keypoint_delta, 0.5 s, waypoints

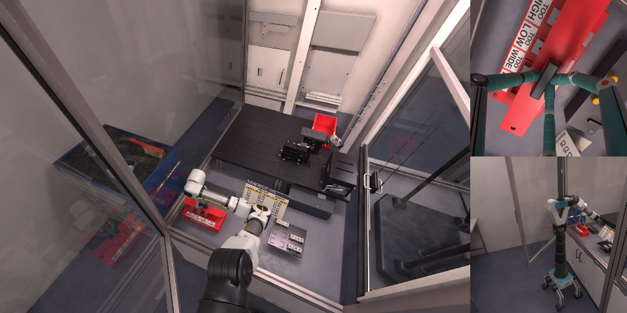R -198 1135 583, 1 100 0, 39 0 92, 8, tips 0 -18 199, 5 4 197, -4 4 197. Base. Head -80 49. Camera 1293, 0 76 65, 100 0 0

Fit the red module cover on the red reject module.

R502505502491500486504501514t500532487i491477491m509476491 E501500
